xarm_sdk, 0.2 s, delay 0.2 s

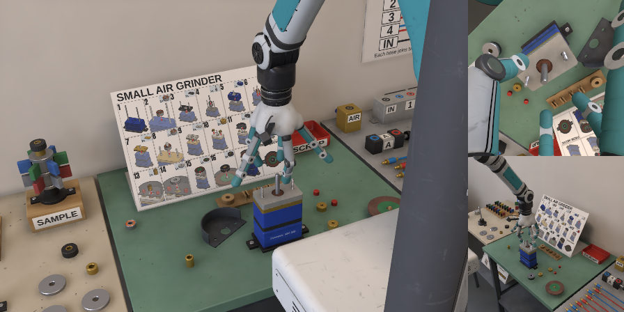R 530 28 198, 0 0 -100, 100 -3 0, 70, tips 0 -44 151, 104 -34 137, 25 34 151, -25 35 151, -104 -34 137. Base. Camera -272 417 775, 80 -29 -53, -37 -93 -5
arm.set_servo_cartesian([529.7, 28.4, 197.8, 179.9, -0.1, 88.5])
arm.set_gripper_position(377)
arm.move_thumb(0.0, -43.9, 151.3)
arm.move_index(103.6, -33.5, 137.2)
arm.move_middle(24.8, 34.5, 151.1)
arm.move_ring(-25.0, 34.8, 151.2)
arm.move_little(-103.6, -33.9, 137.1)
base.move(0.0, 0.0, 0.0)

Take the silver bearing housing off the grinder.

arm.set_servo_cartesian([529.5, 28.4, 197.8, 179.9, -0.1, 88.6])
arm.set_gripper_position(850)
arm.move_thumb(0.0, -90.0, 146.5)
arm.move_index(85.9, -27.8, 146.5)
arm.move_middle(52.7, 72.1, 146.8)
arm.move_ring(-52.4, 72.4, 146.9)
arm.move_little(-85.9, -28.0, 146.4)
base.move(-0.1, -0.2, 0.0)
